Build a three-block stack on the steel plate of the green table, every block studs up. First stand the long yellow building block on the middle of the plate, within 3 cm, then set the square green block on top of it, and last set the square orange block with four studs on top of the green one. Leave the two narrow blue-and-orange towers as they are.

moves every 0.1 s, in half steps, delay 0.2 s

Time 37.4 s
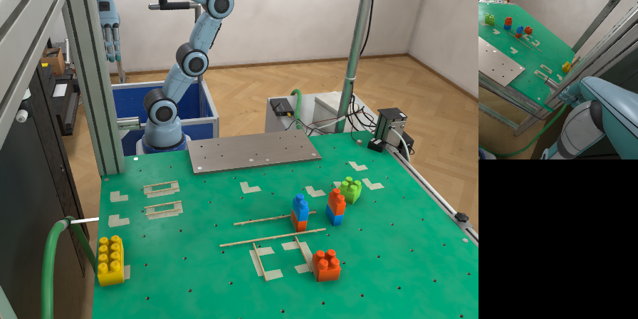C536 R401626586500600501523501403114t518487647i525624648m505625649r485625645l467623622e486602652

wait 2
Ri501500500r500488501l500497501
Ri502500500m502500500r500451492l502474508
Ri503500500r502431465l507437495
Rm502500500r503443437l509430461
Rr503475446l506456446
Rl501489459
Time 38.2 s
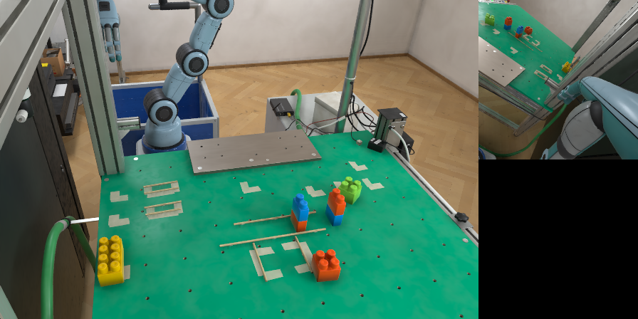C536 R401626586500600501523501403114t518487647i528624649m507625649r486560621l471571625e486602652

Rl500501485
Ri500499500l500501494
R505500493t500503501i500494501m500496500l501501497
R514500482500504498500t500507501i500493501m500493500
R529502469500506498500t500510501i500494500m500490500
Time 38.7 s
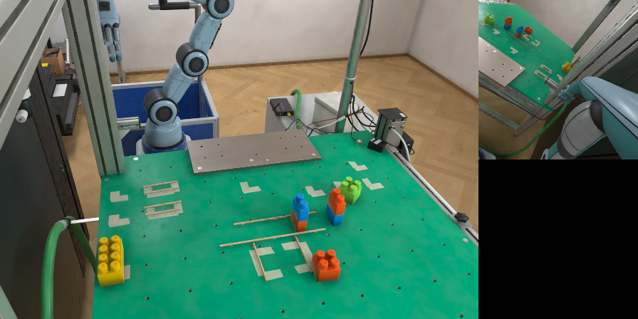C536 R401626586500600501523501403114t518487647i528623649m507624649r488547579l474546573e486602652

R542502457500508498500t500506500i500496500m500495500l500500499
R551502454500510498500t500504500i500496500m500495500
R555500454500510496500t500503500i500498500m500498500r500500499
R556500456500510496500t500510501i500495500m500494500r500501497l501501498
R554500458498510496500t500502500i500499500m500499500r500501500l501500500
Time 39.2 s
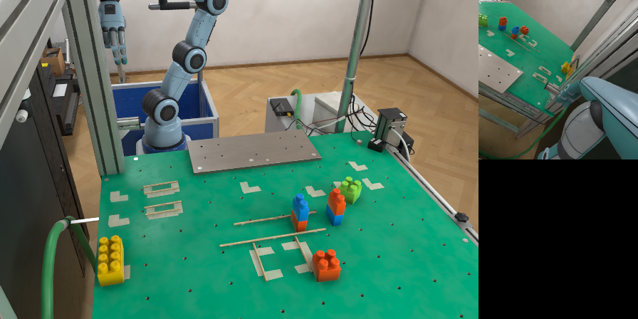C536 R408627578502600502517502402098t518498648i528613649m507614649r488547579l474546571e480604668

R555500464498510496500t500498500i500501500r500500501
R557500466498510496500
R557502468498510496500
R559504470498512498500
R559504472498512498500
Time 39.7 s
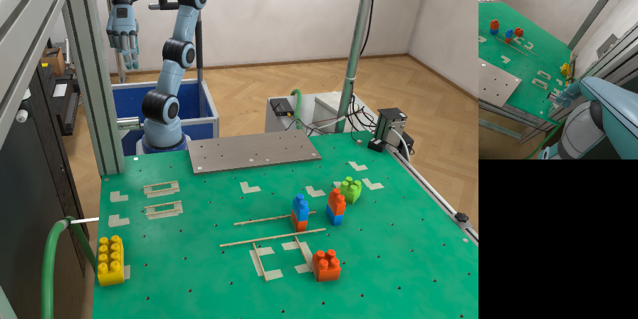C536 R420627570504600502510502400095t518499648i528612649m507612649r488548579l475546571e459605689

R562504473498510496500
R562504473498510496500
R562502475498510496500
R556500480498510496500
R545500485498508496500
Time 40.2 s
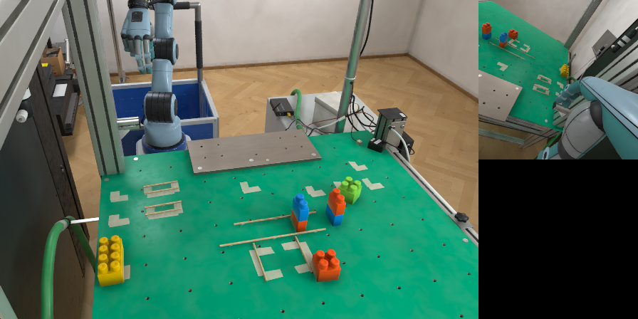C536 R434628564506600501501501400095t518499648i528612649m507612649r488548579l475546571e428604696

R527500493
hold
hold
R500500500
hold
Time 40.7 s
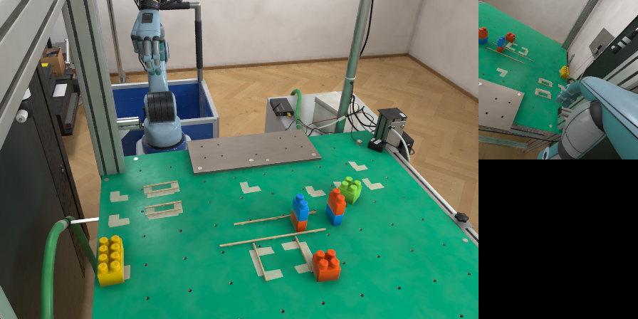C536 R441628561507600500497500400095t518499648i528612649m507612649r488548579l475546571e411603693

R504500496500502500500t500501500i500498500m500498500
R512500483500506500500t500503500i500496500m500496500
R524502465500510498500i500496500
R537506448500516496500t500503500
R545506433499522494500t500502500m500498500r500500499
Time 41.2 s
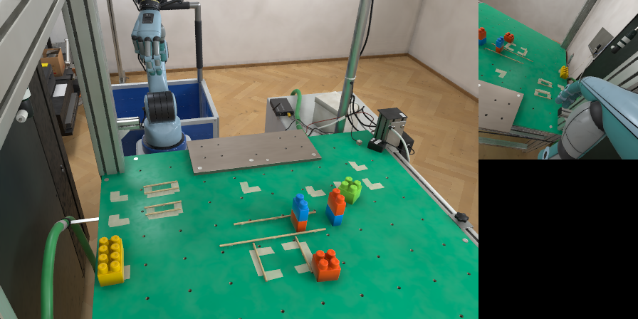C536 R442628559507600500495500400090t518501648i528609649m507609649r488548579l475546571e410603692

R552506422497528494500t500498500i500501500m501500500r500501500
R553502416497530492500t500501500i500499500r500501500
R553500414497532492500t500505500i500497500m500497500r500500499l500500499
R547502411497532492500t500513500i500494500m500493499r500500496l500500497
R540508405497534492500t500499500i500501500m500501500r500499500l500500499
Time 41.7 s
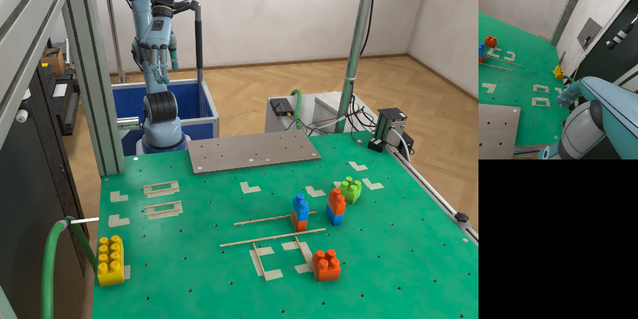C536 R453628544511599497476500403087t518503648i528608649m508608649r488548579l475546571e405595674

R534512400497534492500r500500502l500500501
R527514397495532492500
R521514397495530494500m500501500
R513512396495530494500
R505512397494528497500
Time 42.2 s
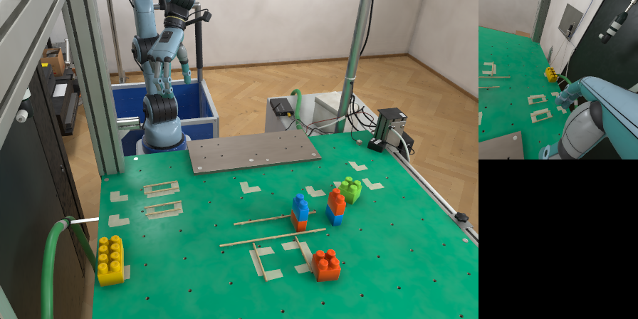C536 R461630522516598493452501412086t518504649i528608649m508608649r488548579l475546570e413587653

R495514398494528497500
R488516401494526497500
R482520401493526495500
R478522402493526495500
R476524402494526497500
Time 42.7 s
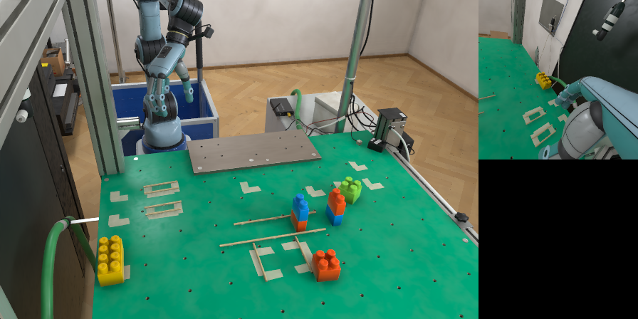C536 R462633499517598486435500424087t518503649i528608649m508608649r488548579l475546571e423585633

R476524402494526497500
R473526400494526497500
R473526398494526497500
R473530398496526496500
R473532398496524496500
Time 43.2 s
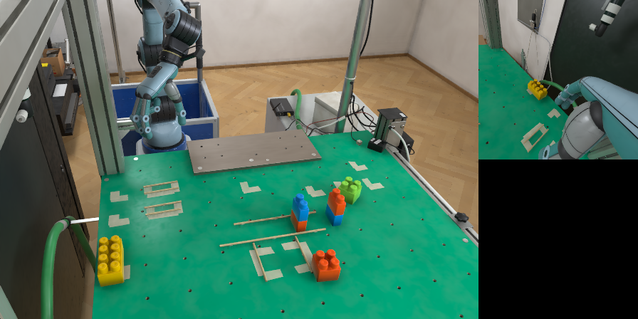C536 R456638476517596479421500438087t518503649i528608649m508608649r488548579l475546571e431586614

R472536402496522496500
R472538406494518499500
R470540409494516501500
R468544409496514500500
R465548413496514498500
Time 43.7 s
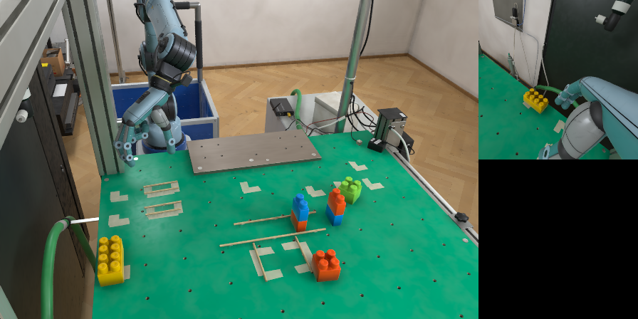C536 R450646454515595474412501452087t518503649i528608649m508608649r488548579l475546571e436590593

R461552418496514498500
R460552422496516498500
R460554422496514500500
R456554422496514500500
R454556424496514500500
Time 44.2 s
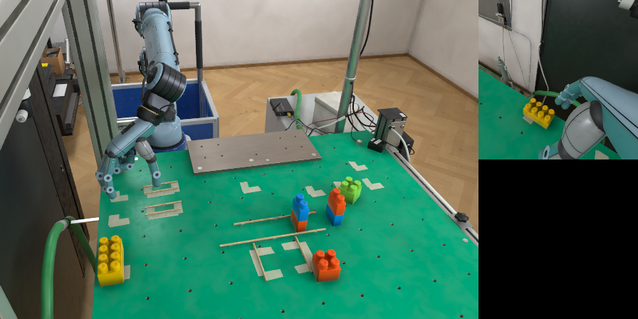C536 R442656435513595471407501463087t518503649i528608649m508608649r488548579l475546571e438598574

R452554431496514500500
R459550438496512500500
R467542451496510500500
R474532463498508498500
R486518479
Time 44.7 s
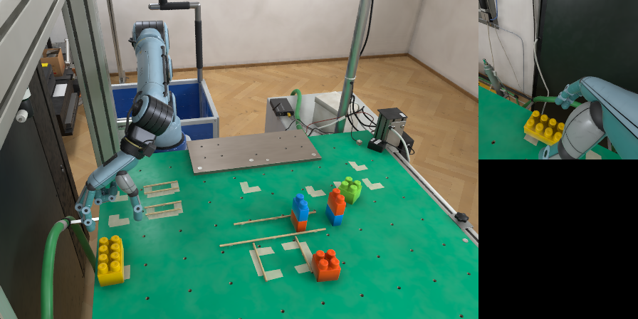C536 R432668419510594468404500472087t518503649i528608649m508608649r488548579l475546571e437608558

hold
hold
hold
R498510498
R498520496
R497534492
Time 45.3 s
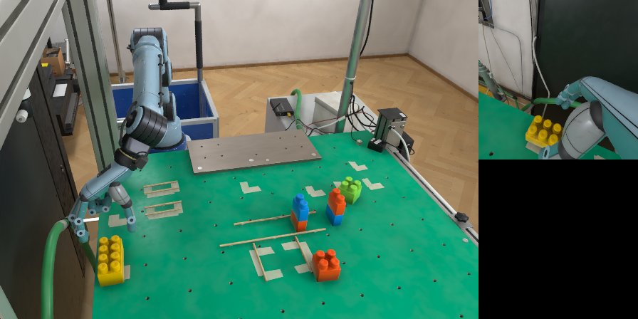C536 R430671415510594467403501474087t518503649i528608649m508608649r488548579l475546571e437612553

R497542490500502500500
R495552490
R495558494
R498558498
R500558500
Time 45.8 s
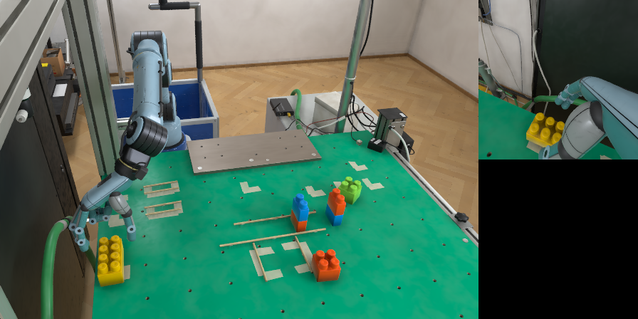C536 R429679414509594467403501475087t518503649i528608649m508608649r488548579l475546571e437614551

R500556500
R498552500
R498544500
R500534500
R502528500500502500500
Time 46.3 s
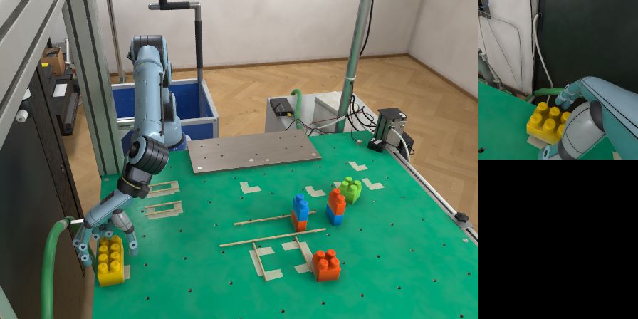C536 R429691413509594467403501475087t518503649i528608649m508608649r488548579l475546571e437616549

hold
hold
Rr500500501
hold
R502524500
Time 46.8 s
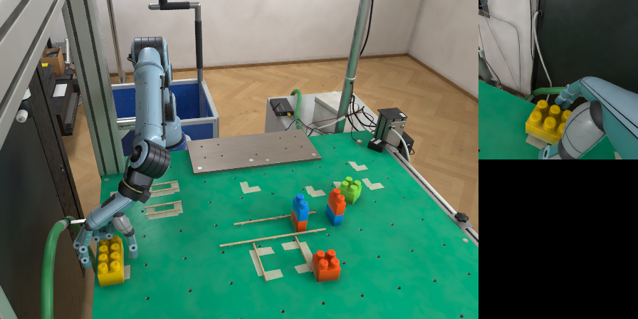C536 R429693413507594468403499476087t518503649i528608649m508608649r488548578l474546571e437617548

R502512500500500496500
R504502500506500497500
R504498498514500501500
R504498496523502504500
R501500494527500505500
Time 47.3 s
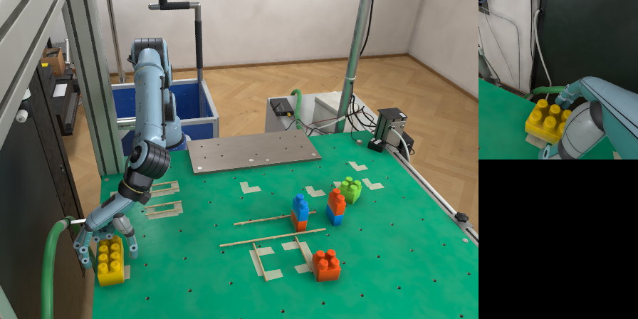C536 R429693414507595471403500476087t518503648i528608649m508608649r488548579l474546571e437618547

R502504496527500505500
R502510496523500504500
R502510496516500502500
hold
hold
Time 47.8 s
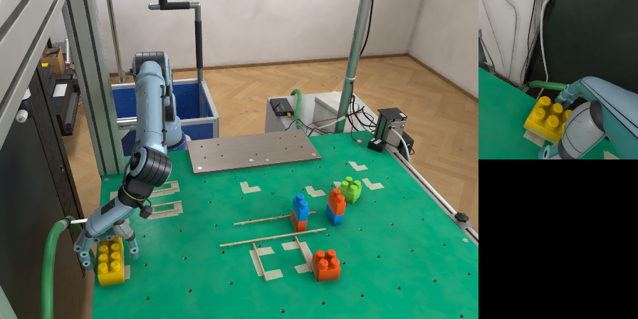C536 R429694413504599489403501476087t518503648i528608649m508608649r488548579l474546571e439625539

hold
Ri500499500m500498500
Rt500503500i500496500m500495500
hold
Ri500496500m500495500
Rt500503500i500496500m500495500
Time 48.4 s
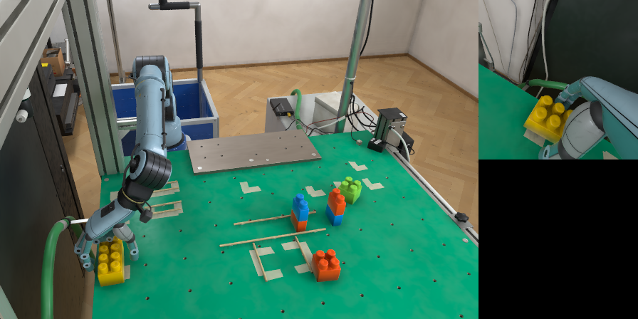C536 R429695413503600491403501476083t518505648i528605649m508605649r488548579l474546571e439628536

Ri500496500m500495500
Rt500503500i500496500m500495500
Rt500503500i500495500m500495500
Ri500495500m500495500
Rt500503500i500495500m500495500
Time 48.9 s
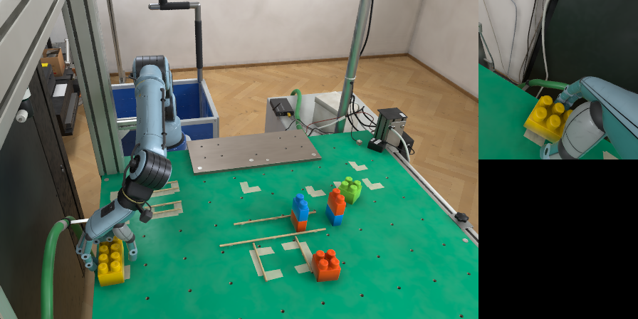C536 R429695413503600491403501476072t518508648i528599649m508597649r488548579l474546571e439627536

Rt500503500i500495500m500495500
Rt500504500i500495500m500495500
Rt500504500i500495500m500495500
Rt500504500i500495500m500495500
Rt500505500i500495500m500495500
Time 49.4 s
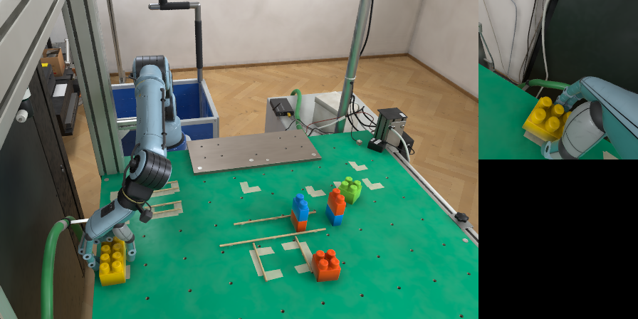C536 R429695413503600491403501476059t518513648i528591649m508589649r488548579l474546571e439627536

Rt500505500i500495500m500495500
Rt500500499i500498500m500500499
Rt500510499i500496499m500496498r500500498l500500499
Rt501520497i499492498m500492497r500500496l501501497
Rt502527496i499489498m499488497
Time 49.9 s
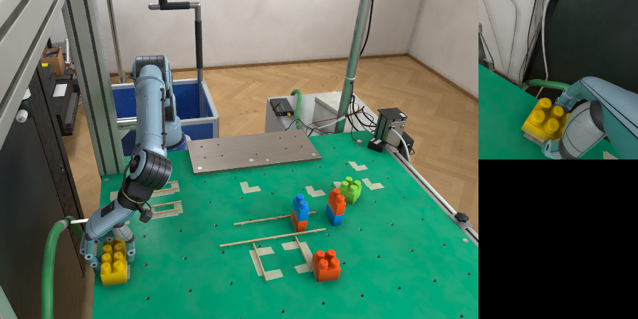C536 R429695413503600491403501476053t518515648i528586650m508586649r488548579l474546571e439627536

Ri499488498r500500496l501501497
Rt502526495i499487497m499486496r500500497l501501497
Rr500500497
Rr500501497l500500497
hold
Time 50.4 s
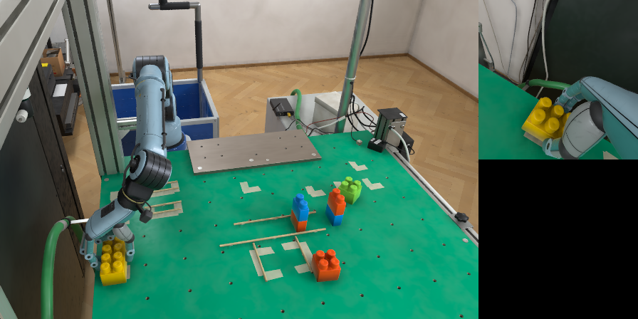C536 R429695413503600491403501476050t518517648i528585649m507585649r488548573l475548566e439627536

Rm500487496r500501497l500500497
R500496500
R500482502r500501497l500501498
R502464502
R507438505
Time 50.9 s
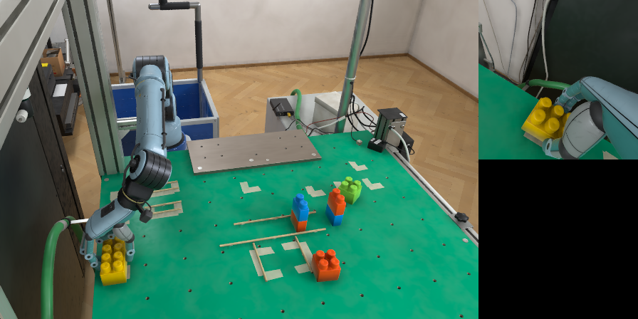C536 R429694413503600491403501476050t518517648i528585649m508584649r489549569l475548562e439627536

R511422509500498502500r499502499l500501499
R524414520500490502500
R538418532500478500500
R551432549500472500500
R559442564500472500500
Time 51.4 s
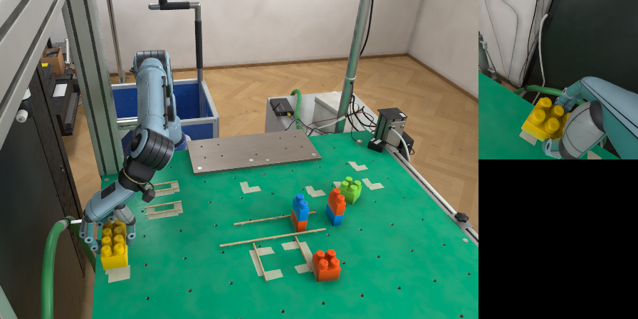C536 R432680415503600491404500473050t518517648i528585649m508584649r488551567l474550560e440624539

R568458573500474500500
R572464575500474500500
R574468577500474500500
R577472578502476500500
R575478583502476498500
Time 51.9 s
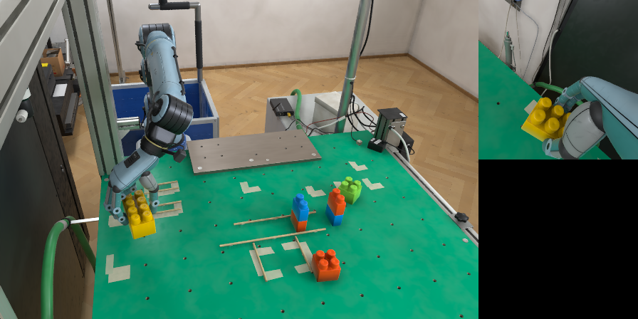C536 R446669430504600492412500453050t518517648i528585649m508584649r488551567l474550560e442610556

R573486583502474498500
R569492583502472498500
R567496583500470500500
R567498581500468500500
R569500581502468500500
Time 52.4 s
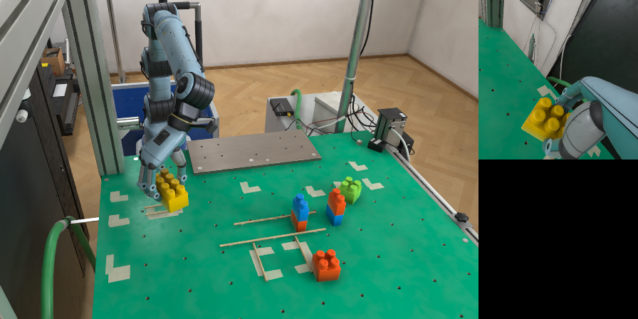C536 R462666448506600493423500436050t518517648i528585649m508584649r488551567l474550560e444599575

R567498583502468498500
R567500585502470498500
R565498586502470498500
R567500581502470500500
R567498581502468500500
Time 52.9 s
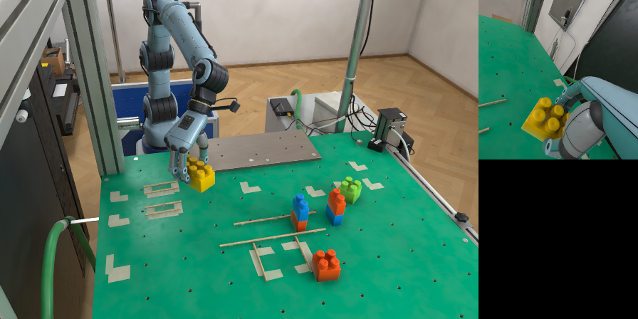C536 R477666467507600495440500420050t518517648i528585649m508584649r488551567l474550560e442592592

R567500581500468500500
R563500584500468498500
R563500584502470498500e482480556
R562500588502470498500
R562502590502468500500
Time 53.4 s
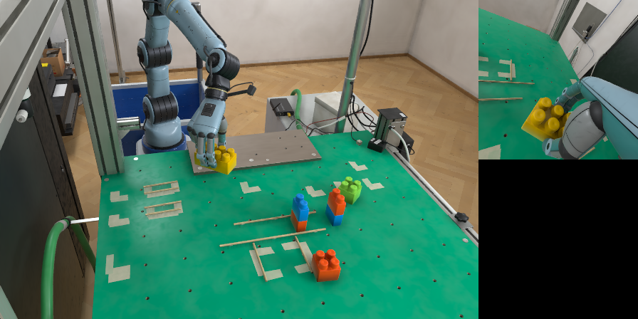C536 R492666485508600496461500408050t518517648i528585649m508584649r488551567l474550560e439589606

R562502594502468500500
R562502594502468498500
R558504594502468498500
R550506595502470498500
R546508594502472498500
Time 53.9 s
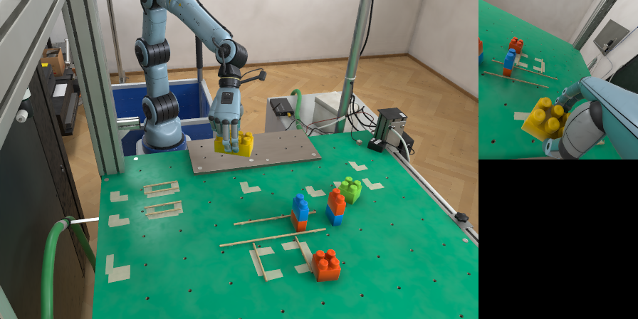C536 R505666506508600499484500401050t518517648i528585649m508584649r488551567l474550560e434586618

R544514594502474500500
R544522596502474500500
R545532598502476500500
R542542594502474498500
R539550586502474498500
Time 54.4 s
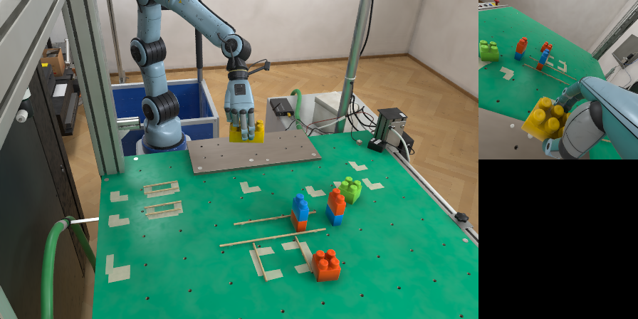C536 R515670527508600500505500400050t518517648i528585649m508584649r488551567l474550560e427586626

R531562563502476498500
R522570540502482500500
R512570517
R503558508
R500536500
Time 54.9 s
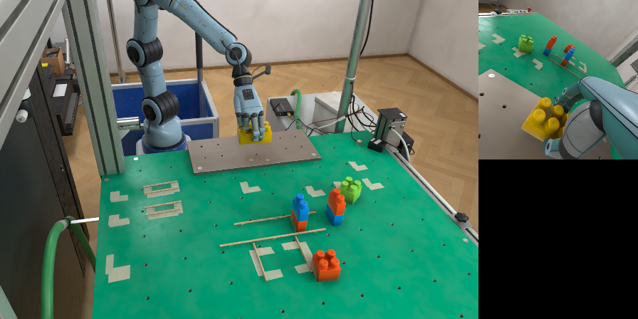C536 R522682542508600502522500402050t518517648i528585649m508584649r488551567l474550560e424586629

hold
R500504500
hold
hold
R500502500
R500506500
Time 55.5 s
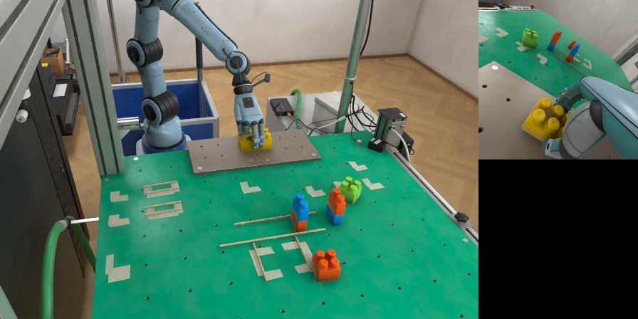C536 R522688543508600503523501403050t518517648i528585649m508584649r488551567l474550560e427587627

R500512498
R500514498
R500514500
R500510502
R500508502
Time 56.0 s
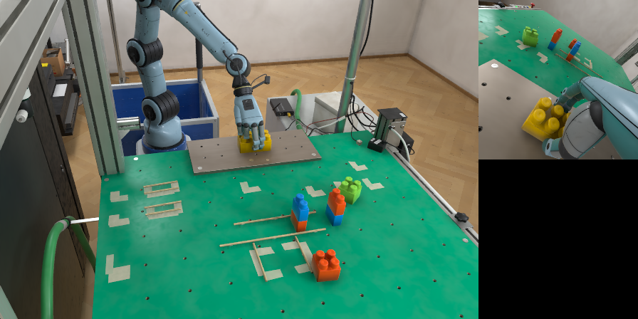C536 R522690542508600503523501403050t518517648i528585649m508584649r488551567l474550560e427587627

R500506502
R500506500
R500506500
R500508500
R500500500
hold
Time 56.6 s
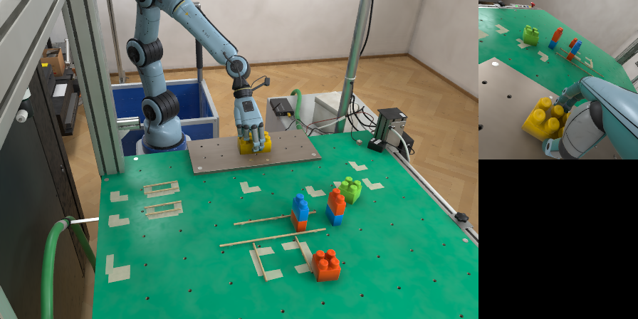C536 R522692543509600503523501403050t518517648i528585649m508584649r488551567l474550560e428587626

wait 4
Rt501515498i499493498m500493498
Rt500501500i500499500m500499500
Rt500499500i500501500m500501500
hold
Rt500500499i500501500m500501500
Rt500499500i500501500m500501500
Rt500496500i500505500m500505500
Rt500494500i500511500m500511500r500497503l501498504
Rt500493500i500513500m500514500r501496505l500498503
Rt500492500i500512500m500513500r500498507l501498507
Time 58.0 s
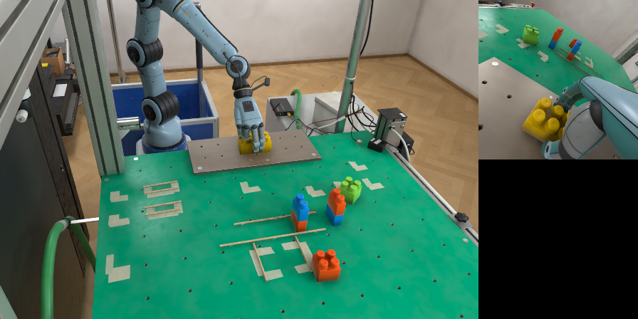C536 R522692543508600503523501403060t518512648i528590649m508589649r488551567l474550560e428587626

Rt500493500i500509500m500510500l500499504
Rt500496500r500500503
Rt500500501r500500502l500500502
Rt500502500i500501500r500500503
Rl501500502
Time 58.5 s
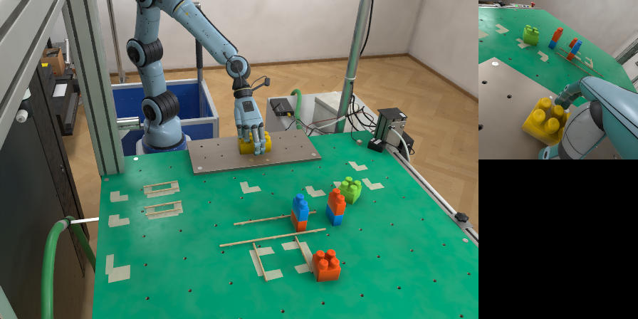C536 R522692543508600503523501403086t518502648i528606649m508606649r488548575l474547567e428587626

Rr500500502l501500502
hold
Rr500500501
Rl500500501
hold
R498492500
R498476500
R498454498
R498432498
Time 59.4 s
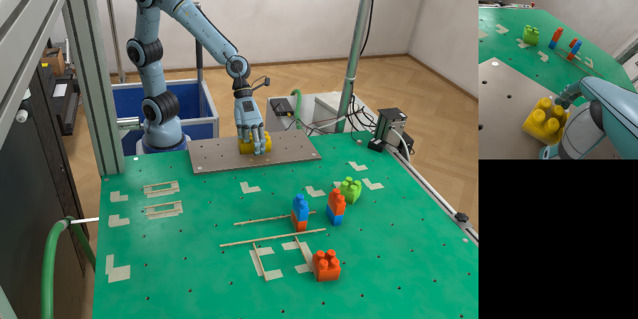C536 R522692543508600503523501403084t518504648i528606649m508607649r488548579l474547571e428587627

R507416491500496500500
R526412479500486502500
R548418463498478502500
R565434449498476504500
R574450442498478502500
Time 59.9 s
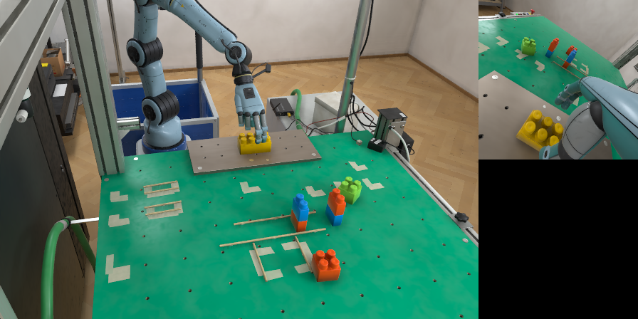C536 R524677541508600503525501403084t518504648i528606649m508607649r488548579l474547571e425586629

R578466439498478502500
R582478437498478502500
R583486433498478502500
R585494429498476502500
R585498427498476500500
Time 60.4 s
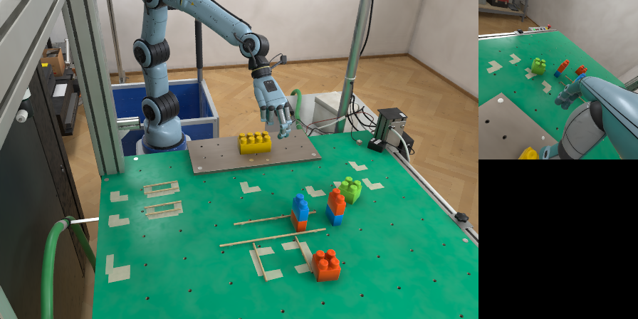C536 R539666529505600503542501409084t518504648i528606649m508607649r488548579l474547571e437586619

R585498429498476500500
R587500430498476500500
R587502430496478500500
R587506430496478500500
R587506430496476500500
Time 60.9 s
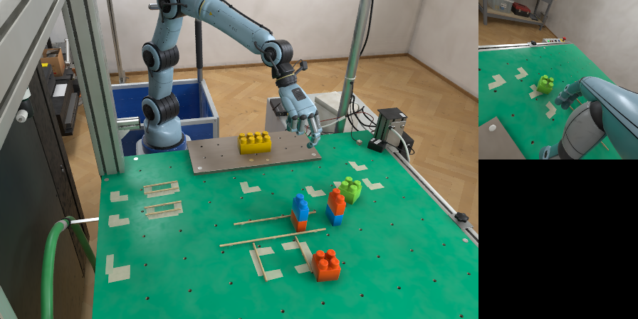C536 R558665514502600503558502418084t518504648i528606649m508607649r488548579l474547571e454591603

R589508430498476500500
R589514428498476500500
R587524428498480500500
R579538431498482500500
R568550443498486498500
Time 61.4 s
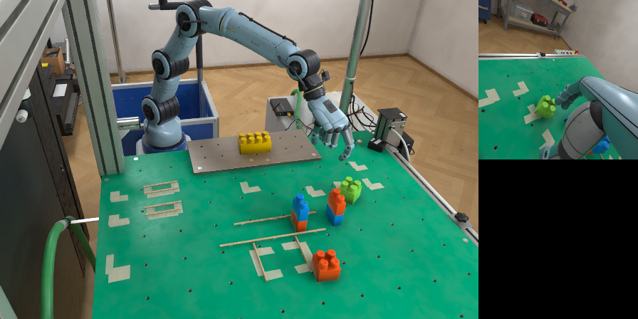C536 R577667498500600502572501430084t518504648i528606649m508607649r488548579l474547571e472601587

R553552454500490498500
R539546468500492498500
R526532477
R513518489
hold
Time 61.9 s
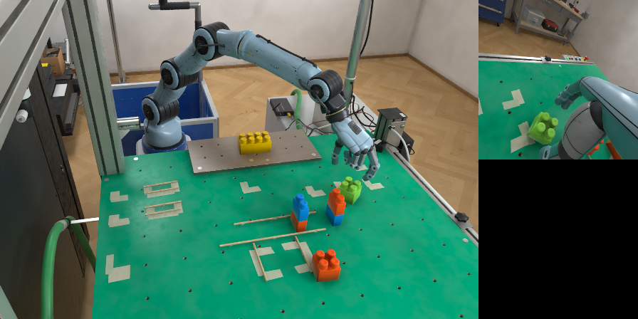C536 R592677486499600501579502438084t518504648i528606649m508607649r488548579l474547571e486615573

hold
hold
R502508498
R502518498
R502530498
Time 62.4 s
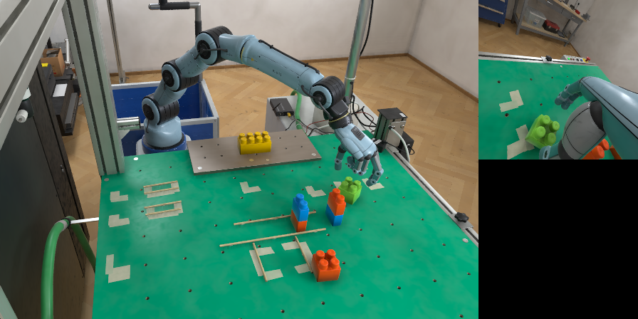C536 R593679484499600501579501439084t518504648i528606649m508607649r488548579l474547571e487617572

R500538500500502500500
R500544500
R502546502
R500546502
R500542502
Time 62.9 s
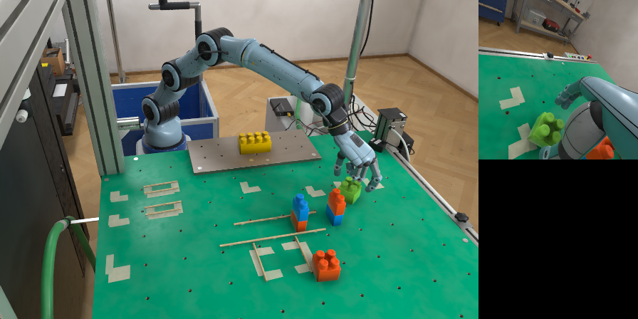C536 R594685484499600501579501439084t518504648i528606649m508607649r488548579l474547571e488618571

R500536502
R500528502
R500518500
hold
hold
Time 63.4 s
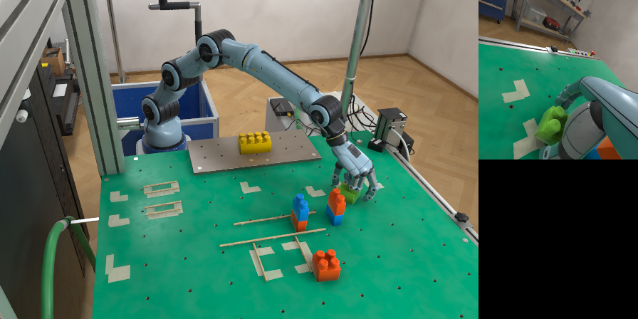C536 R594694484499600501579501439084t518504648i528606649m508607649r488548579l474547571e489619571

hold
Rt500503500i500498500m499498500
Rt500506500i500495500m499495500
Rt500506500i500495500m500495500
Rt500506500i500495500m500495500
Rt500505500i500495500m500495500
